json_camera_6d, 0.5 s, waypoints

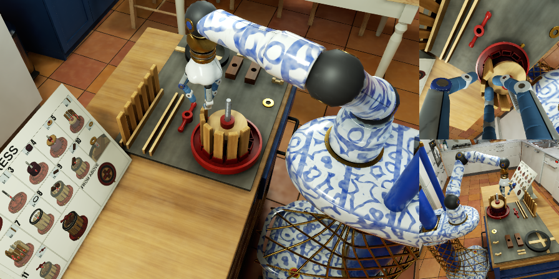R -13 -105 1024, 1 62 79, 97 19 -17, 26, tips 0 -32 146, 14 8 147, -13 7 147. Base. Camera 938, 0 -62 -79
{"arm": {"position": [-0.013, -0.105, 1.024], "rotation": [0.251, -0.765, 0.594, 0.968, 0.189, -0.166], "gripper": 0.026, "thumb": [0.000, -0.032, 0.146], "index": [0.014, 0.008, 0.147], "middle": [-0.013, 0.007, 0.147]}, "base": [0.000, 0.000, 0.000]}

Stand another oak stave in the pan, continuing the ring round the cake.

{"arm": {"position": [-0.071, -0.133, 1.022], "rotation": [-0.624, -0.615, 0.482, 0.781, -0.496, 0.379], "gripper": 0.026, "thumb": [0.000, -0.033, 0.146], "index": [0.014, 0.008, 0.147], "middle": [-0.013, 0.008, 0.147]}, "base": [0.000, 0.000, 0.000]}
